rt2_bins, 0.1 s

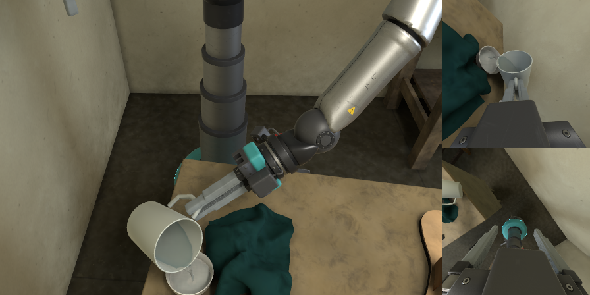R 401 13 1177, 0 0 -100, 0 -100 0, 80. L 419 378 956, 82 -34 -46, 34 -37 86, 8. Camera 634 668 1473, -47 -51 -72, -73 68 0

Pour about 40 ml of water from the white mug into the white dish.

0 128 128 128 128 128 128 0 128 128 128 128 128 128 254
